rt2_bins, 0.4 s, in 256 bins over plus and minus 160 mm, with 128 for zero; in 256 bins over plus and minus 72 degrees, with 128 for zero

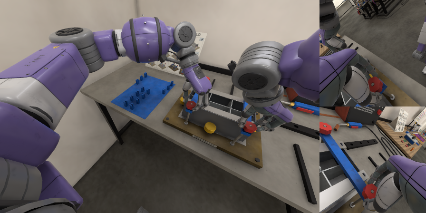R 492 -101 146, 1 -1 -100, 44 -90 1, 31, tips 16 22 124, 24 68 126, 6 69 125, -10 43 56. L 489 94 145, 0 1 -100, 33 94 1, 32, tips 14 -23 124, 24 -69 126, 5 -70 125, -10 -43 55. Base. Camera 172 42 435, 60 36 -71, 52 -85 0

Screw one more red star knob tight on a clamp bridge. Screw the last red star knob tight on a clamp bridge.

0 127 129 128 129 128 201 142 128 125 128 128 136 128 128 133 128 128 126 132 128 128 128 128 128 201 145 128 132 128 128 124 128 128 124 128 128 129 132 128 128 128
